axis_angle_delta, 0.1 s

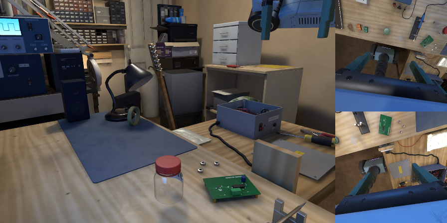R 300 -358 321, 0 0 -100, 0 -100 0, 110. L 420 -38 398, 0 0 -100, 0 -100 0, 110. Camera 793 -90 303, -52 -80 -29, -83 55 -2

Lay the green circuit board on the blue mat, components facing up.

right position: 0.0 0.0 0.0
left position: 0.0 0.1 0.0
